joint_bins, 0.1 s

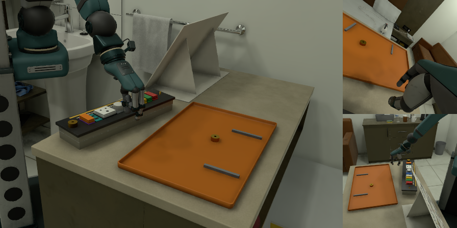R joints 76 22 118 3 4, 211 -515 89, 5 0 -100, 19 -98 1, 17, tips 15 25 124, 15 69 125, 6 44 74. Torso joints 559. Base. Camera -97 -1274 475, 44 79 -43, 89 -46 6

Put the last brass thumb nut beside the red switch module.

123 133 119 131 128 46 128 128 128 128 128 128 128 128 128 128 128 128 128
